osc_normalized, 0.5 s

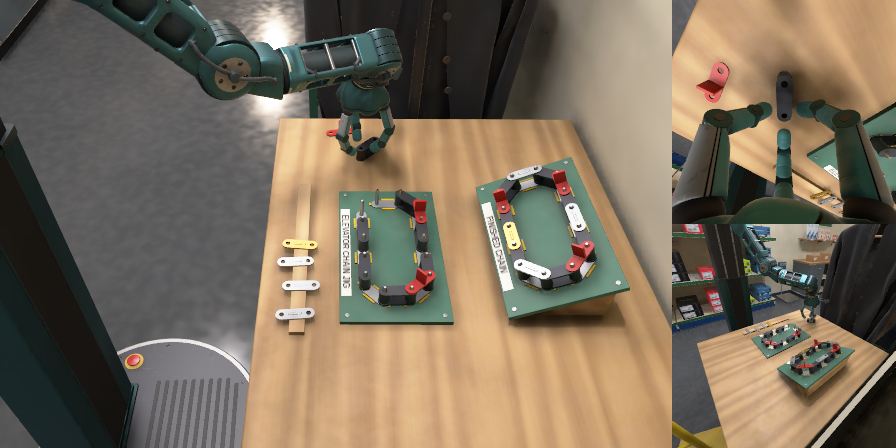R 498 261 40, 0 0 -100, 22 -98 0, 34, tips 0 -25 152, 22 13 153, -22 13 153. Base. Camera 398 -681 752, 4 71 -70, 100 -5 1

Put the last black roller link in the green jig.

[-0.001, -0.011, -0.093, 0.000, 0.000, 0.000, 0.53, 0.000, 0.000, 0.000, 0.000, 0.000, 0.000, 0.000, 0.000, 0.000, 0.000, 0.000, 0.000]
